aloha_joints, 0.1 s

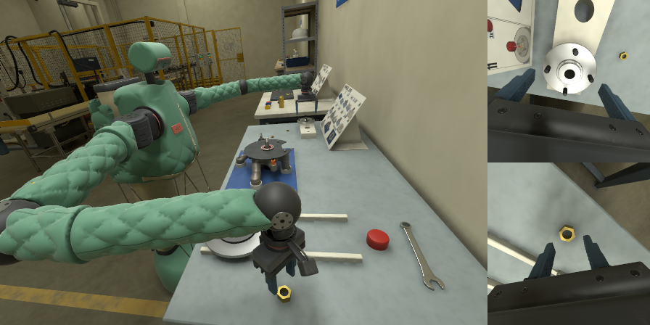R joints 85 81 -86 99 -91 89 -125, 689 -652 67, 0 0 -100, -61 -80 0, 50. L joints 85 68 -81 93 88 -95 -62, 782 547 110, 0 0 -100, -100 -5 0, 110. Torso joints 547. Base. Camera 729 -973 535, -24 86 -45, 97 21 -12
[1.491, 1.182, -1.416, 1.632, 1.543, -1.650, -1.078, 1.00, 1.478, 1.408, -1.495, 1.720, -1.588, 1.549, -2.179, 0.45, 0.547, 0.000, 0.000, 0.000]

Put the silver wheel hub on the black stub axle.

[1.476, 1.190, -1.415, 1.639, 1.541, -1.630, -1.079, 1.00, 1.479, 1.408, -1.495, 1.720, -1.588, 1.549, -2.179, 0.45, 0.547, 0.000, 0.000, 0.000]
